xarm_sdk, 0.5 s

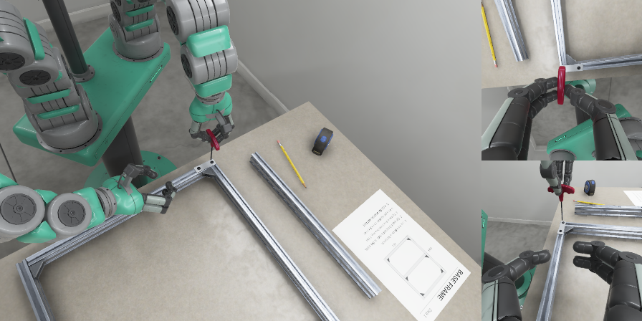R 435 -353 119, 37 78 -50, 90 -43 0, 30, tips 0 -24 129, 12 23 131, -12 23 130. L 500 -215 153, 4 5 -100, -72 -69 -6, 4, tips 0 10 145, 12 -11 146, -12 -11 146. Camera 652 -673 786, -9 55 -83, 94 31 11
right.set_servo_cartesian([435.3, -352.8, 119.1, 179.7, -59.7, 65.0])
right.set_gripper_position(202)
right.move_thumb(0.0, -23.9, 129.4)
right.move_index(11.5, 23.2, 130.6)
right.move_middle(-11.5, 23.3, 130.3)
left.set_servo_cartesian([500.5, -215.0, 153.0, -176.3, 0.4, -45.9])
left.set_gripper_position(29)
left.move_thumb(0.0, 10.1, 144.6)
left.move_index(11.5, -11.4, 146.3)
left.move_middle(-11.5, -11.2, 146.2)

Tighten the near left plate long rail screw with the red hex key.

right.set_gripper_position(204)
right.move_index(11.5, 23.3, 130.5)
right.move_middle(-11.5, 23.4, 130.2)
left.set_servo_cartesian([500.9, -215.0, 152.3, -176.4, 0.5, -42.8])
left.set_gripper_position(0)
left.move_thumb(0.0, -16.9, 129.6)
left.move_index(11.5, 16.6, 130.3)
left.move_middle(-11.5, 15.7, 131.3)
